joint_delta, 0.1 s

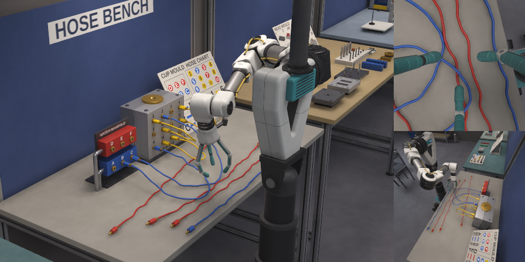R joints 82 37 -115 137 67 -92 -32, 353 -148 92, 1 -29 -96, -72 66 -21, 60, tips 0 -37 200, 31 18 199, -32 18 199. Torso joints 500. Base. Camera -831 1565 1159, 54 -74 -40, -80 -60 0

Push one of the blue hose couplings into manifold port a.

R496482511514513558409501t500499500i500500500m500500500 B500500500
